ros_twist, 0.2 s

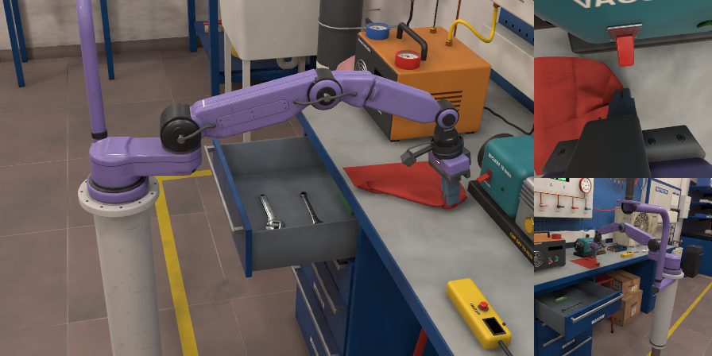R 722 -82 267, 22 -2 -97, 8 -100 4, 2. Camera 0 -1280 1136, 20 83 -53, 97 -23 1

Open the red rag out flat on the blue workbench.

twist: {linear: {x: -0.004, y: -0.031, z: -0.030}, angular: {x: 0.00, y: 0.00, z: 0.00}}
gripper: {position: 0.000}
